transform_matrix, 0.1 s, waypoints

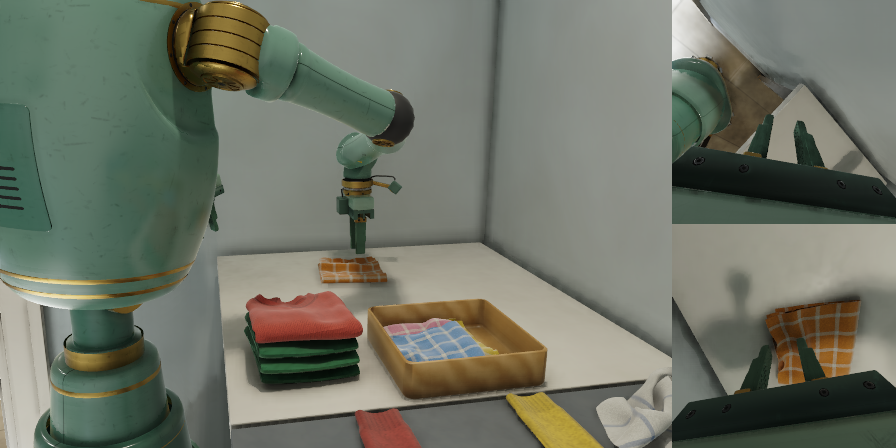R 538 -208 850, 0 -2 -100, -76 -65 1, 36. L 374 88 887, 30 0 -95, 91 -30 29, 30. Base. Camera -654 -786 1222, 86 46 -24, 47 -88 1
right matrix: 0.653 -0.758 0.004 0.538 -0.757 -0.653 -0.020 -0.208 0.018 0.009 -1.000 0.850; gripper: 0.036
left matrix: 0.283 0.909 0.305 0.374 0.955 -0.298 0.004 0.088 0.094 0.290 -0.952 0.887; gripper: 0.030
base: 0.000 0.000 0.000

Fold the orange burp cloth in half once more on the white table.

right matrix: 0.608 -0.794 0.003 0.544 -0.794 -0.608 -0.020 -0.197 0.018 0.009 -1.000 0.846; gripper: 0.032
left matrix: 0.282 0.908 0.308 0.374 0.955 -0.296 -0.002 0.088 0.090 0.295 -0.951 0.887
